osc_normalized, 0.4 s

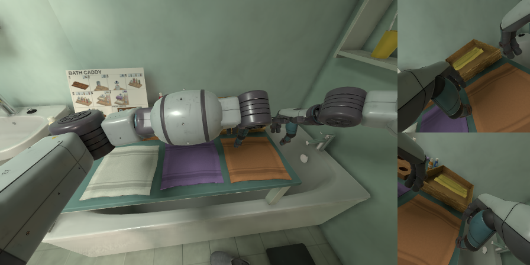R 653 -397 114, 6 0 -100, 100 -4 6, 50, tips 22 23 153, 30 93 154, 6 93 155. L 659 -202 115, 6 0 -100, -100 4 -6, 51, tips 22 -22 153, 30 -93 154, 6 -93 154. Base. Head -6 41. Camera 239 -8 526, 75 -7 -66, -10 -100 0

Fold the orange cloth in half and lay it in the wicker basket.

[-0.082, 0.018, -0.294, 0.006, 0.051, -0.001, 0.16, 0.000, 0.000, 0.000, 0.000, 0.000, 0.000, 0.000, 0.000, 0.000, -0.084, -0.001, -0.285, 0.002, 0.059, -0.003, 0.15, 0.000, 0.000, 0.000, 0.000, 0.000, 0.000, 0.000, 0.000, 0.000, 0.000, 0.000, 0.000, 0.000, 0.000]
